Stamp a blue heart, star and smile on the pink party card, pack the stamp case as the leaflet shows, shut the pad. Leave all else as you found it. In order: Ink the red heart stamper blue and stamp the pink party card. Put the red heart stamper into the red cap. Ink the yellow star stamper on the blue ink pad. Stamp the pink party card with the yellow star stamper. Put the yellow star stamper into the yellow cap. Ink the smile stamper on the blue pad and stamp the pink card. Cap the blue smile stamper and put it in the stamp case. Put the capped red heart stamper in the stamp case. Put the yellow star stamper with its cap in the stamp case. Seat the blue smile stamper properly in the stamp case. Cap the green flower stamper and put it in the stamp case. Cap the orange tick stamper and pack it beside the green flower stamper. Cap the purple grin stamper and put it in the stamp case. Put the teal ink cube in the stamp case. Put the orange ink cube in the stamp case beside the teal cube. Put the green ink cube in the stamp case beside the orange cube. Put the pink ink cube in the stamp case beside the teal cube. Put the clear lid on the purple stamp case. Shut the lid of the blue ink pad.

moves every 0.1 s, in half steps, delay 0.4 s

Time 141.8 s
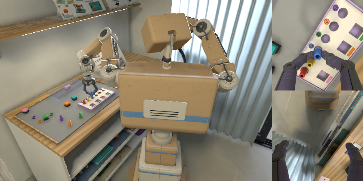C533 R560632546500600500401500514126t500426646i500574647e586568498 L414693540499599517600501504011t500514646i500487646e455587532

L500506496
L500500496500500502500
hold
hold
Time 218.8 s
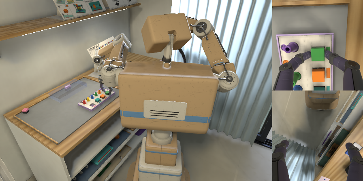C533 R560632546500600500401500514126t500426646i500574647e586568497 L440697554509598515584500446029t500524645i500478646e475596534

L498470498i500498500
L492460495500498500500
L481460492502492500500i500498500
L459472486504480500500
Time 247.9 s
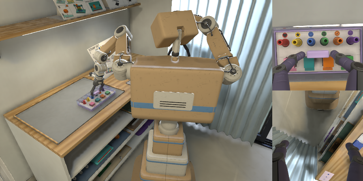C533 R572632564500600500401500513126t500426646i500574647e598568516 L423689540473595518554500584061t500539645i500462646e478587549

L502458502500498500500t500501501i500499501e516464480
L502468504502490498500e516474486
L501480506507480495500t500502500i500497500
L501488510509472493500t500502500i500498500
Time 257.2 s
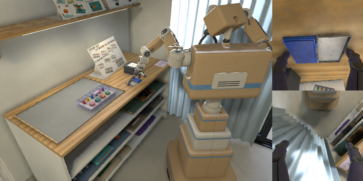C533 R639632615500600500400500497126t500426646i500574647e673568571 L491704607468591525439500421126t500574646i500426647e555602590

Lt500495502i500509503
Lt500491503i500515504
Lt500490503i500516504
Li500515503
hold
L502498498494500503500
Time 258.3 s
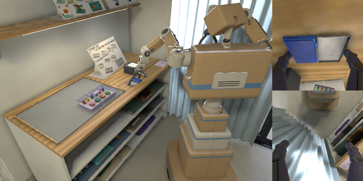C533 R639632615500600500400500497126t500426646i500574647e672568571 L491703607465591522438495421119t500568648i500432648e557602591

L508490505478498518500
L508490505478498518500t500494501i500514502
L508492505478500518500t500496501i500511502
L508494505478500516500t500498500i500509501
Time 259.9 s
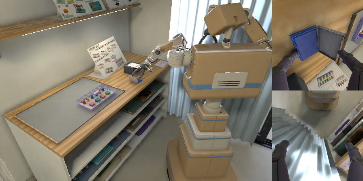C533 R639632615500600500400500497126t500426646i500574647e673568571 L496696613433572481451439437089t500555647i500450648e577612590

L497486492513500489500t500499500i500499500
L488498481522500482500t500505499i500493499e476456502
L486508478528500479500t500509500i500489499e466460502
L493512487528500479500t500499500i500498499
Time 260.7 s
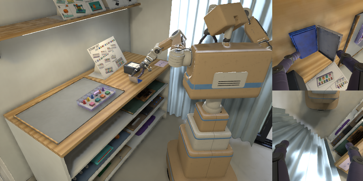C533 R639632615500600500400500497126t500426646i500574647e673568572 L494695611442581492446454430089t500556646i500450647e572603590

L516488516t500502500i500504500
L497498490500500502500t500495500i500504500
L491502485t500496500
hold
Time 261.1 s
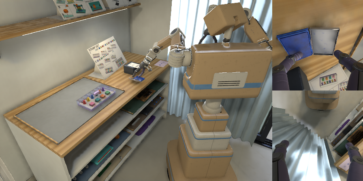C533 R639632615500600500400500497126t500426646i500574647e673568572 L499695617446584497444461427066t500543646i500461647e573602589

Lt500499500
Lt500497499i500506499
L504496498t500493499i500511498
L510492505500500498500t500499500i500501500
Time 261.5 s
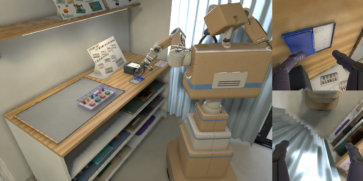C533 R639632615500600500400500497126t500426646i500574647e673568571 L498695616445584497444460428059t500539646i500464647e573602589

L511490509t500500501i500496501
L507494507
Li500496500
L502496498
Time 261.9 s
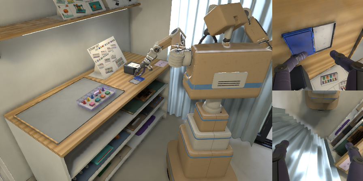C533 R639632615500600500400500497126t500426646i500574647e673568571 L499695617446584496444460428046t500534645i500471646e573602589

hold
L500496496504500496500t500507500i500492500
L497498490515500490500t500519500i500480500
L493498485524500482500t500531500i500469500
L492498483528502479500t500529500i500468500
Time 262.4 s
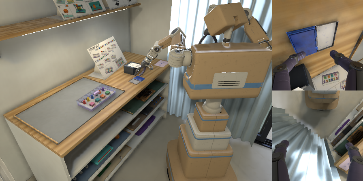C533 R639632615500600500400500497126t500426646i500574647e673568571 L500695618446584496443461428055t500536646i500465647e573601589

L491498485528502479500t500521499
L491498485529500477500t500508499i500490499e450482499
L493502485524500480500t500504499e458498502
L497514490513500489500e479524508
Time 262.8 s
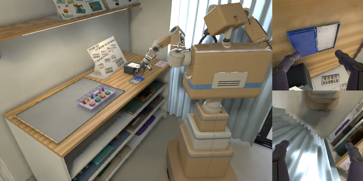C533 R639632615500600500400500497126t500426646i500574647e673568571 L498695616454589507440475424102t500560647i500442648e568596589

L500522496t500501500e501536510
L502524500e501532508
L502522498e497526506
L502520496
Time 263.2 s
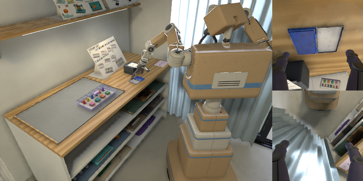C533 R639632615500600500400500497126t500426646i500574647e673568572 L497696614467591524438499421126t500575646i500426647e560595589

L502516496
hold
hold
Lt500497500i500503500
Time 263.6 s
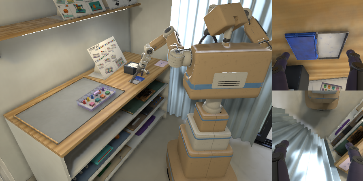C533 R639632615500600500400500497126t500426646i500574647e673568571 L497703614468592524438500421126t500575646i500426647e561601590

Lt500491501i500507501
Lt500495502i500507503
L500498498t500492503i500513504
Lt500491503i500516504
L497500494
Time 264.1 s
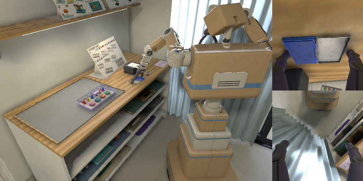C533 R639632615500600500400500497126t500426646i500574647e673568571 L497704614468592525438500421126t500574646i500427646e560602591

L491502487t500492501
L484502476
L479502468500500500500
L479502468t500493501i500515503
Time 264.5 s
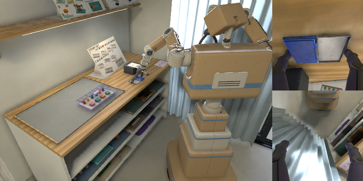C533 R639632615500600500400500497126t500426646i500574647e673568571 L497703614468591525438500421119t500568648i500432648e560602591

L483500472
L488500481
hold
L501498494496500504500
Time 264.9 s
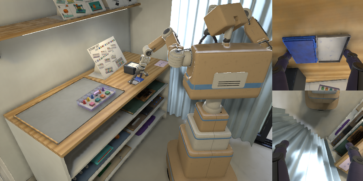C533 R639632615500600500400500497126t500426646i500574647e673568571 L493704609468591525438500422119t500567647i500431648e557602591

L502494496489500507500
L504488498485500512500
L506486501480500516500
L506486503478498516500t500492502i500516503
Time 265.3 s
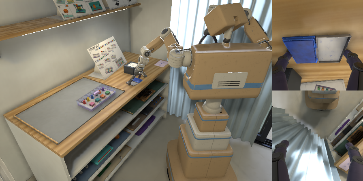C533 R639632615500600500400500497126t500426646i500574647e673568571 L491703607468591525438499422119t500567647i500432648e556602591

L506488505478498518500
L508488505478500518500
L508490505478500518500
L508492505478500518500t500495501i500510502
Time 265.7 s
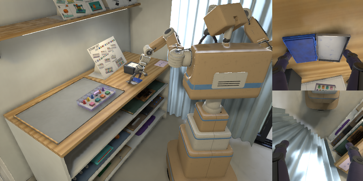C533 R639632615500600500400500497126t500426646i500574647e673568571 L492701608459590513439483423117t500566647i500433648e564603591

L508494505478498516500t500497500i500507501
L508496505480498516500
L508498505480500516500t500498499i500506500
L506498505480500514500t500497500i500506501
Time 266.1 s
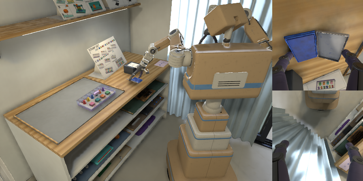C533 R639632615500600500400500497126t500426646i500574647e673568571 L493698610448586501442466427110t500563648i500437648e572605590

L506500503480500514500t500496500i500507501e506524501
L504500500487500511500t500494500i500508500e498508504
L502502496493498505500t500494500i500509500e488496503
L500496498502500500500t500493500i500509500e498502500
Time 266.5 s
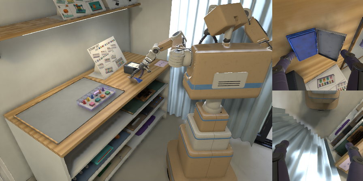C533 R639632615500600500400500497126t500426646i500574647e673568571 L495696611441581492445453431103t500561648i500441648e576609590

Lt500492499i500509499e506508501
Lt500492499i500509499
Lt500492499i500509499
Lt500493499i500507499
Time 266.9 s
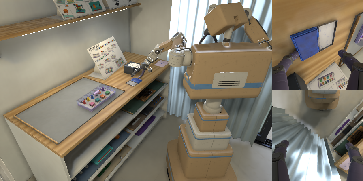C533 R639632615500600500400500497126t500426646i500574647e673568571 L495696612438577487447447434085t500553648i500452648e576609590

Lt500506499i500490499
hold
Lt500508500
hold
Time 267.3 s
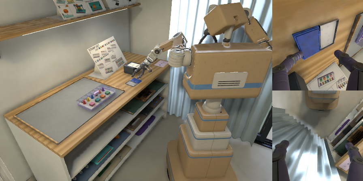C533 R639632615500600500400500497126t500426646i500574647e673568572 L495696612438577487447447434065t500543646i500462647e577609589

L502494498500500498500t500503500i500496500
L497484492511500491500i500496500
L490472483522500482500t500503500
L488472479528500479500t500508500i500492500
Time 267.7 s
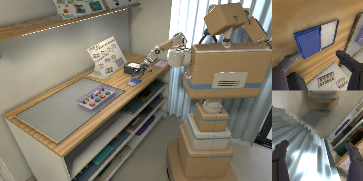C533 R639632615500600500400500497126t500426646i500574647e673568572 L495696612438577487447447434084t500551646i500450647e577609589

L488482479529498477500t500503500i500496500
L490496481529498477500t500510500i500487500
L488506481529500477500t500503500i500497500
L488518481529500477500t500513500i500487500
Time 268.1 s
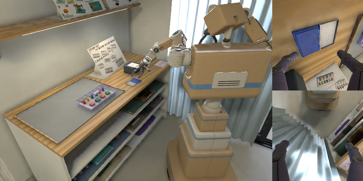C533 R639632615500600500400500497126t500426646i500574647e673568572 L493692610447585499442463427093t500555646i500446647e573601589

L488528481528500479500t500511500i500489500
L493526487519500488500
L499520494t500504500
L502518496
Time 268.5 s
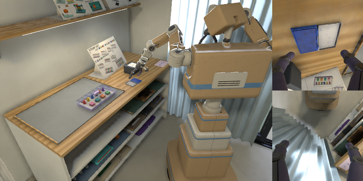C533 R639632615500600500400500497126t500426646i500574647e673568572 L491694607462591517439490422111t500564646i500436647e560595589

L502518498500500500500t500501500
L502518498
L502516498e503526506
L502510496
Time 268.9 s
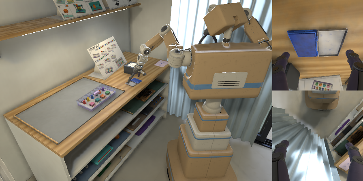C533 R639632615500600500400500497126t500426646i500574647e673568572 L490700605467591525438500421126t500574646i500426647e553597590

hold
hold
Lt500495500i500505500
Lt500493501i500504501
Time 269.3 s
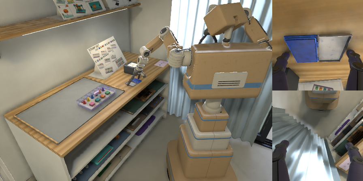C533 R639632615500600500400500497126t500426646i500574647e673568572 L490704605468591525438500421126t500575646i500426647e553601590

Lt500494502i500508503
Lt500491503i500515504
Lt500490503i500517504
hold
Lt500492502
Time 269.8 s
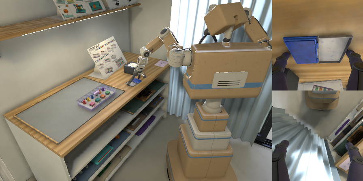C533 R639632615500600500400500497126t500426646i500574647e673568572 L490704605468591525439500421126t500572646i500427646e553602590

Li500513503
Lt500492502
Li500514503
L502498498496500502500
L502494498494500503500
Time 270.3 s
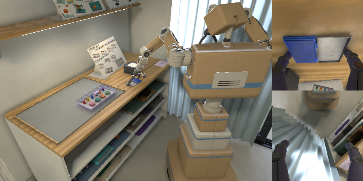C533 R639632615500600500400500497126t500426646i500574647e673568572 L490704605468591525438500421120t500569647i500432648e553601590

L502492498491500507500
L502490498491500509500
L502490500489500509500
L502490500487500509500
L504490500487498509500
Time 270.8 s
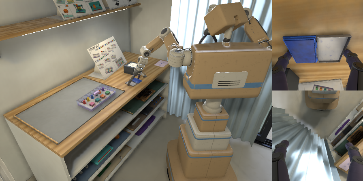C533 R639632615500600500400500497126t500426646i500574647e673568572 L490703606466591522438496421119t500568647i500432648e556601591

L504490500487498511500
L506490501489500511500
L504492500489500509500t500493501i500514502
L504492502487500509500
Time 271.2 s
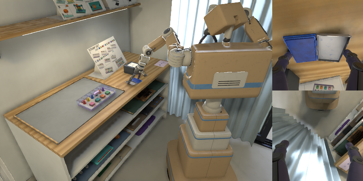C533 R639632615500600500400500497126t500426646i500574647e673568572 L490701606461591515439486422118t500567648i500433648e561602591

L506492503487500511500t500493501
L506492503487500511500t500496500i500506501
L506492503489500509500
L506494501489500509500t500495500i500507501
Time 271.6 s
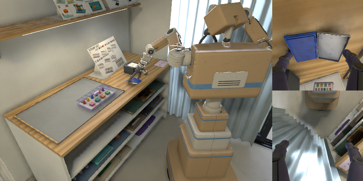C533 R639632615500600500400500497126t500426646i500574647e673568572 L491700607456589509440478423114t500566648i500435648e566603590

L506494503487498511500
L506494503487498509500i500507501
L506494503489500509500t500496500
L506496503489500509500i500507500
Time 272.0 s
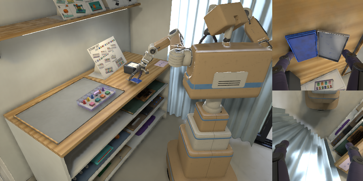C533 R639632615500600500400500497126t500426646i500574647e673568572 L492698608449586501442466426110t500564647i500437648e571605590

L506496503489500509500t500496500
L504496500489500509500t500496500i500506500
L504496502489500509500t500494500i500506500
L506496503489500507500t500494500i500506500
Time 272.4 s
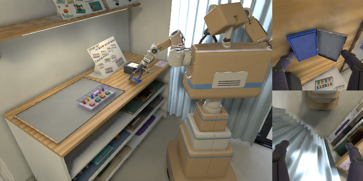C533 R639632615500600500400500497126t500426646i500574647e673568572 L493697609444583495444458428105t500561647i500440648e574607590

L508496503491500507500t500494500i500506500
L506496503491500507500t500494500i500506500
L506496503491500505500t500494500i500506500
L506496503493500505500t500493500i500506500e496504504
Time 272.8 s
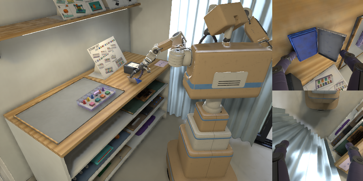C533 R639632615500600500400500497126t500426646i500574647e673568572 L493696610439579488447449432097t500558647i500444647e576609590

L506496503493500505500t500493500i500506500
L504496502493500505500t500493500i500507500
L504498500495500506500i500507500
L504498500495500506500t500494500i500507500
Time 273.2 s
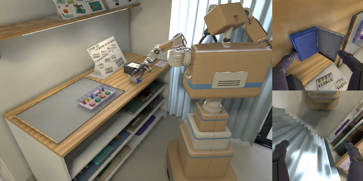C533 R639632615500600500400500497126t500426646i500574647e673568572 L494696611436575484449443435090t500555646i500448647e577611590

L504498500494500503500t500493500i500507500e492504501
L504498500496500504500t500493500i500507500e492502503
L504498500498500502500t500492500
L502500498498500500500i500506499
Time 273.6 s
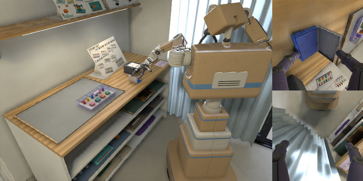C533 R639632615500600500400500497126t500426646i500574647e673568572 L495695612433571480452437438080t500550646i500453647e577613589

hold
L500500496t500495500i500502500
Lt500497500i500499500
Lt500498500i500497500
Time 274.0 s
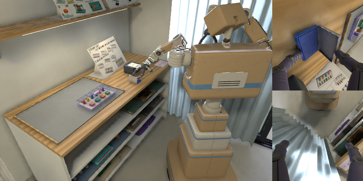C533 R639632615500600500400500497126t500426646i500574647e673568571 L495695612432569478453435440072t500547646i500458647e577613590

L499496494507500495500t500499500i500496500
L497494492513500491500i500497500
L500490496506500497500t500500501i500497500
L504488502496500504500t500501500i500496500
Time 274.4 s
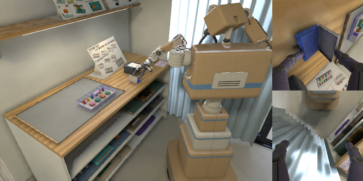C533 R639632615500600500400500497126t500426646i500574647e673568571 L495695612431569478453435441072t500547646i500458646e577613590

L504486502t500507500i500490500
L502484498t500503500i500495500
L497486490509500493500t500511500i500488500
L490492481518500486500t500503500i500497500
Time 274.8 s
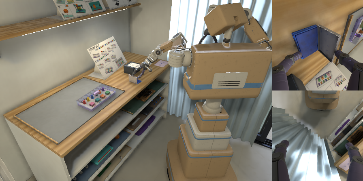C533 R639632615500600500400500497126t500426646i500574647e673568571 L495694612433571480452437439076t500548646i500455646e577611589

L486500478522500482500t500510500i500490500e474462501
L488506481524500482500t500501500i500498500e470464501
L491510485522500484500
L499512492520500486500t500490500i500504500
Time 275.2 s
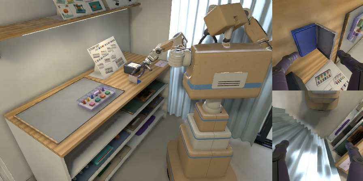C533 R639632615500600500400500497126t500426646i500574647e673568571 L494692611435574482450441436093t500556646i500445647e576607589

L509506507t500487500i500511500
L520498520500500498500t500488500i500511500
L527490529498500502500t500494500i500511500
L527486531498500502500t500497500i500511500
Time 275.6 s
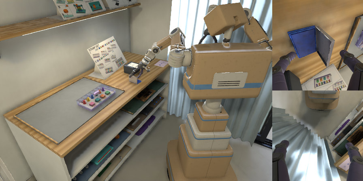C533 R639632615500600500400500497126t500426646i500574647e673568571 L492695608446584497443461427098t500557646i500442647e570600589

L516490520t500498500i500512500
L506494505t500495500i500505500
Lt500493500i500505500
L502496496t500501500
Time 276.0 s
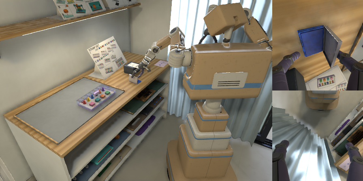C533 R639632615500600500400500497126t500426646i500574647e673568571 L496695613446584497443461427075t500546646i500454647e572600589

Lt500498500i500510499
Li500502500
Lt500493499i500505499
L502496500502500500500t500501500i500492500
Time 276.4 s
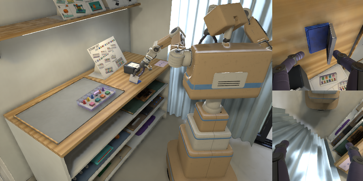C533 R639632615500600500400500497126t500426646i500574647e673568571 L497694615446584496443461428061t500540646i500462647e573600589

L508496505511500493500t500502500
L513498511520500486500
L513500513526500481500
L513504513529500477500
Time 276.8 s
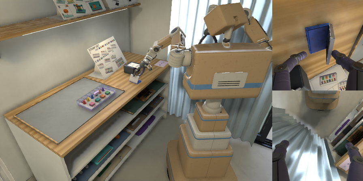C533 R639632615500600500400500497126t500426646i500574647e673568571 L498694615446584497443461428053t500537646i500467646e573600589

L513504513529500477500
L511504511531500477500
L510506505528500479500e464500502
L506506501526500481500e469512505
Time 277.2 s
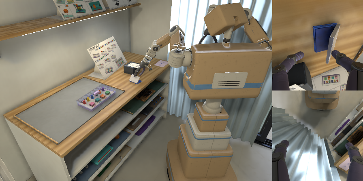C533 R639632615500600500400500497126t500426646i500574647e673568571 L500695618456589510440479423064t500541646i500460646e568595588

L502504498520500484500e471516505
L500504498515500490500
L500504496509500495500e487516505
L502504496
